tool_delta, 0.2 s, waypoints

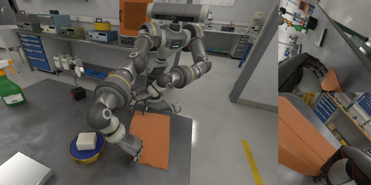R 3 439 275, 2 100 -1, 99 -2 -15, 0, tips 12 28 106, 16 40 105, 4 39 106, -11 38 102, -23 40 92. L 23 440 510, -10 91 -40, 99 5 -15, 38, tips 11 -14 104, 17 -66 106, 3 -64 105, -10 -63 102, -23 -66 92. Camera 453, 3 53 84, 100 -6 0

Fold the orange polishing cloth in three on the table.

R500500507500501500500t502523492i500491497m500495498r500500500l500500500 L501504505500501500481t501496500i501505500m500505500r500506500l500504500
